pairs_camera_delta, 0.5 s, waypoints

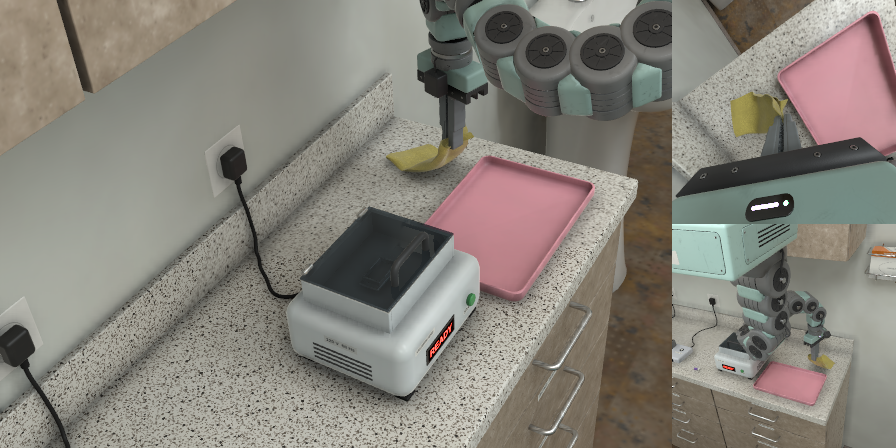R 190 -139 1518, 9 78 62, 62 44 -65, 3. Base. Camera 928, -9 -78 -62

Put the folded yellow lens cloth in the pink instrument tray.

position x=+0 y=+0 z=+0 grip=+2 | base forward=-48 left=+53 turn_left=+0.0
